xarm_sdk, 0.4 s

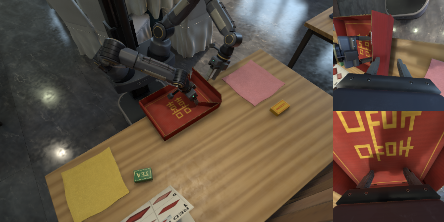R 509 80 798, 1 35 -94, -100 2 0, 85. L 508 206 871, -1 -50 -86, 2 86 -50, 50. Base. Camera 1035 -357 1706, -49 25 -83, 56 83 -8
right.set_servo_cartesian([508.9, 79.8, 797.7, 180.0, 20.3, -91.3])
right.set_gripper_position(655)
left.set_servo_cartesian([507.8, 205.8, 871.0, -149.9, 0.1, 178.7])
left.set_gripper_position(385)
base.move(0.0, 0.0, 0.0)

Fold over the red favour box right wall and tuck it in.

right.set_servo_cartesian([509.0, 80.0, 789.9, 180.4, 19.8, -91.1])
right.set_gripper_position(471)
left.set_servo_cartesian([508.1, 205.4, 870.1, -150.0, 0.0, 178.7])
left.set_gripper_position(386)
base.move(0.0, 0.1, 0.0)
